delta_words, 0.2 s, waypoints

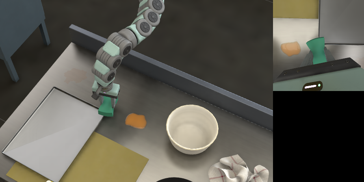R -153 1668 1040, 0 100 1, -97 -1 26, 42. Base. Camera 1729, -1 83 55, 100 1 0

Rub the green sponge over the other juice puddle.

R right 74 down 31 near 39 ccw 1 close 2 B500500500
